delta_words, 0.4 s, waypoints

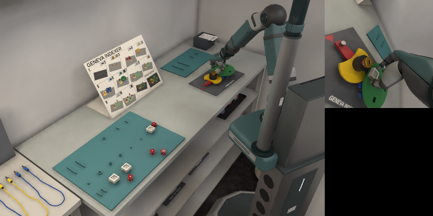R 318 890 1560, 27 93 25, -72 2 70, 20, tips 15 23 124, 15 71 125, 6 43 74. Base. Camera 960, 0 60 80, 100 1 0

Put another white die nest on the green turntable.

R right 9 up 42 away 9 cw 1 open 1t500501500i500499500m500500500 B500500500
